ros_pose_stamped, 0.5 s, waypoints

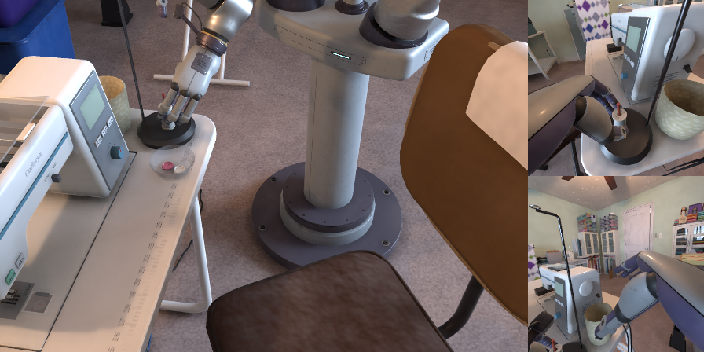R 510 -212 235, 72 33 -61, 66 -61 45, 106, tips 16 -12 136, 28 115 137, 6 116 138, -18 116 134. L 584 -62 65, 30 -41 -86, -83 -55 -3, 32, tips 17 -26 137, 25 -75 138, 6 -74 138, -13 -70 134. Camera 1170 690 753, -56 -47 -69, -63 77 -1
right_pose: {position: {x: 0.5097, y: -0.2121, z: 0.2347}, orientation: {x: 0.781, y: 0.442, z: 0.440, w: 0.040}}
right_gripper: {position: 0.1056}
right_thumb: {thumb_x: 0.0164, thumb_y: -0.0121, thumb_z: 0.1357}
right_index: {index_x: 0.0284, index_y: 0.1147, index_z: 0.1373}
right_middle: {middle_x: 0.0055, middle_y: 0.1158, middle_z: 0.1379}
right_ring: {ring_x: -0.0176, ring_y: 0.1158, ring_z: 0.1339}
left_pose: {position: {x: 0.5836, y: -0.0624, z: 0.0654}, orientation: {x: 0.848, y: -0.459, z: 0.238, w: 0.112}}
left_gripper: {position: 0.0320}
left_thumb: {thumb_x: 0.0170, thumb_y: -0.0262, thumb_z: 0.1370}
left_index: {index_x: 0.0246, index_y: -0.0752, index_z: 0.1382}
left_middle: {middle_x: 0.0055, middle_y: -0.0743, middle_z: 0.1384}
left_ring: {ring_x: -0.0135, ring_y: -0.0702, ring_z: 0.1340}

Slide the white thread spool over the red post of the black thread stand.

right_pose: {position: {x: 0.5096, y: -0.2120, z: 0.2347}, orientation: {x: 0.781, y: 0.442, z: 0.440, w: 0.040}}
left_pose: {position: {x: 0.5590, y: -0.0348, z: 0.1158}, orientation: {x: 0.848, y: -0.459, z: 0.239, w: 0.112}}
left_gripper: {position: 0.0801}
left_thumb: {thumb_x: 0.0170, thumb_y: -0.0026, thumb_z: 0.1371}
left_index: {index_x: 0.0265, index_y: -0.0998, index_z: 0.1383}
left_middle: {middle_x: 0.0055, middle_y: -0.0998, middle_z: 0.1385}
left_ring: {ring_x: -0.0160, ring_y: -0.0997, ring_z: 0.1341}
